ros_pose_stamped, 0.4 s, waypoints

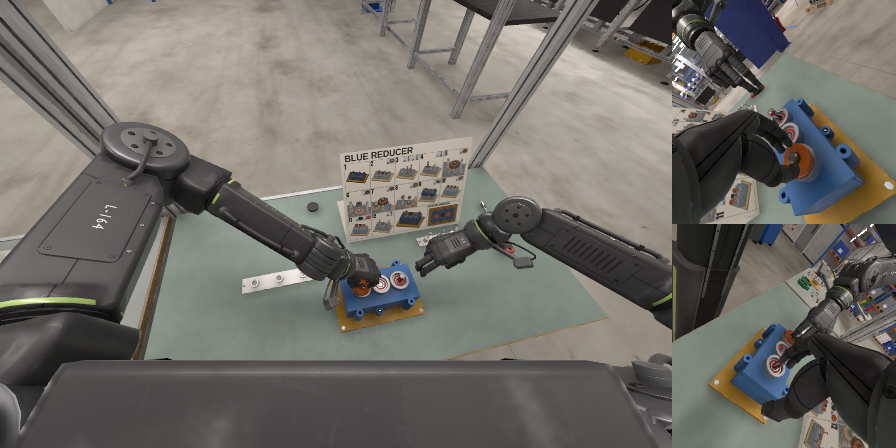R 337 -241 1042, 0 0 -100, -20 98 0, 55, tips 12 6 104, 20 73 105, 5 74 105, -8 34 56, -18 33 50. L 314 -66 1000, 0 0 -100, -21 98 0, 22, tips 13 -22 104, 20 -57 105, 5 -57 105, -8 -34 55, -18 -33 50. Base. Head 0 56. Camera 125 -2 1550, 56 0 -83, 0 -100 0
right_pose: {position: {x: 0.3370, y: -0.2411, z: 1.0424}, orientation: {x: -0.102, y: 0.995, z: -0.001, w: 0.000}}
right_gripper: {position: 0.0554}
right_thumb: {thumb_x: 0.0125, thumb_y: 0.0055, thumb_z: 0.1044}
right_index: {index_x: 0.0197, index_y: 0.0734, index_z: 0.1054}
right_middle: {middle_x: 0.0053, middle_y: 0.0737, middle_z: 0.1049}
right_ring: {ring_x: -0.0081, ring_y: 0.0339, ring_z: 0.0555}
right_little: {little_x: -0.0180, little_y: 0.0329, little_z: 0.0503}
left_pose: {position: {x: 0.3140, y: -0.0665, z: 0.9997}, orientation: {x: -0.105, y: 0.995, z: 0.001, w: 0.002}}
left_gripper: {position: 0.0223}
left_thumb: {thumb_x: 0.0129, thumb_y: -0.0224, thumb_z: 0.1041}
left_index: {index_x: 0.0198, index_y: -0.0572, index_z: 0.1055}
left_middle: {middle_x: 0.0049, middle_y: -0.0575, middle_z: 0.1047}
left_ring: {ring_x: -0.0084, ring_y: -0.0344, ring_z: 0.0552}
left_little: {little_x: -0.0178, little_y: -0.0328, little_z: 0.0502}
base: {forward: 0.0000, left: 0.0000, turn_left: 0.000}
head: {pan: 0.000, tilt: 0.976}

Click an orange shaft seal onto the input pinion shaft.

right_gripper: {position: 0.0557}
right_thumb: {thumb_x: 0.0125, thumb_y: 0.0053, thumb_z: 0.1043}
right_index: {index_x: 0.0197, index_y: 0.0736, index_z: 0.1054}
right_middle: {middle_x: 0.0053, middle_y: 0.0738, middle_z: 0.1049}
right_ring: {ring_x: -0.0081, ring_y: 0.0344, ring_z: 0.0556}
right_little: {little_x: -0.0172, little_y: 0.0328, little_z: 0.0499}
left_pose: {position: {x: 0.3138, y: -0.0666, z: 0.9879}, orientation: {x: -0.104, y: 0.995, z: 0.002, w: 0.002}}
left_gripper: {position: 0.0214}
left_thumb: {thumb_x: 0.0124, thumb_y: -0.0222, thumb_z: 0.1040}
left_index: {index_x: 0.0198, index_y: -0.0565, index_z: 0.1052}
left_middle: {middle_x: 0.0059, middle_y: -0.0574, middle_z: 0.1049}
left_ring: {ring_x: -0.0084, ring_y: -0.0335, ring_z: 0.0551}
left_little: {little_x: -0.0173, little_y: -0.0329, little_z: 0.0498}
base: {forward: 0.0000, left: -0.0001, turn_left: 0.000}
head: {pan: -0.002, tilt: 0.976}
